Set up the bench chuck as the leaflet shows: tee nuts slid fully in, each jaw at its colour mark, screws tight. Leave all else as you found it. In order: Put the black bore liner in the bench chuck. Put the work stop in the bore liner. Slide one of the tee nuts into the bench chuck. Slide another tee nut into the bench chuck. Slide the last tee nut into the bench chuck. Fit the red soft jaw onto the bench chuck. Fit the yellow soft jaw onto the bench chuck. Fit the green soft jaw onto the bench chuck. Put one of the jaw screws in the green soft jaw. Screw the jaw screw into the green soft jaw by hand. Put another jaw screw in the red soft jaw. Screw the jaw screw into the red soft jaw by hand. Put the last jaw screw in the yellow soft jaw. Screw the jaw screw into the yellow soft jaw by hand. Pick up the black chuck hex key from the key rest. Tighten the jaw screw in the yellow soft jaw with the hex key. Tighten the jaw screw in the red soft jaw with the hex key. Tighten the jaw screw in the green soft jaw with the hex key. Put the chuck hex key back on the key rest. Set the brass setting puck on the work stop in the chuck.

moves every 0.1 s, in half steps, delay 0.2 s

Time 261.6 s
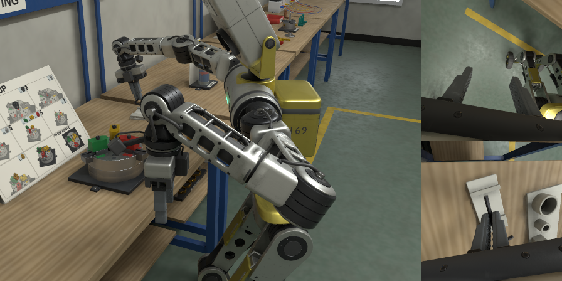C526 R429673693527596495594472483005e477611660 L476635440500600500510500599061e537611417

R498512499
hold
hold
R499504502
R499510502
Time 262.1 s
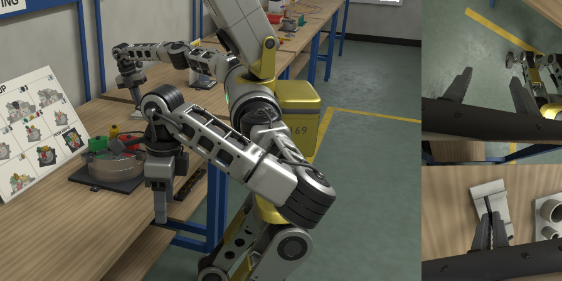C526 R429678694527596495595472483005e474616657 L476635440500600500510500599061e537611417

R500514500
R500516500
R500516500
R500512500
R500506500
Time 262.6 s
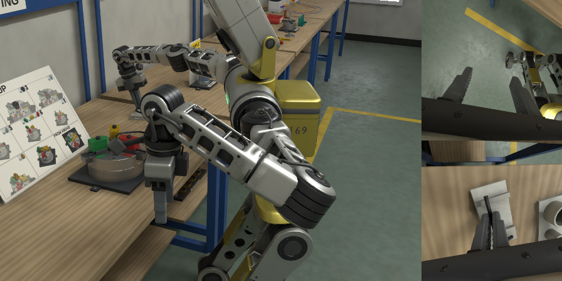C526 R429681695528596495595472483005e473618656 L476635440500600500510500599061e537611417

hold
hold
R500502500500500500514
R500502500500500500507
hold
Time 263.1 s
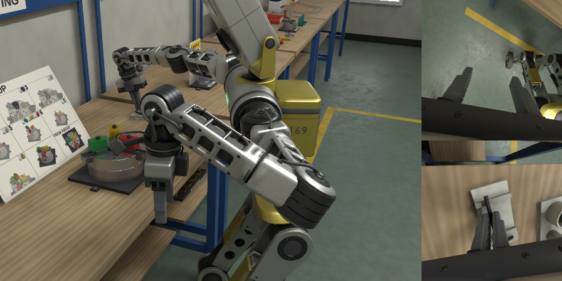C526 R429682695527596495595472483005e472619655 L476635440500600500510500599061e537611417

hold
hold
hold
R496488502501500506500
R494476501502500511500
R496462499502500516500
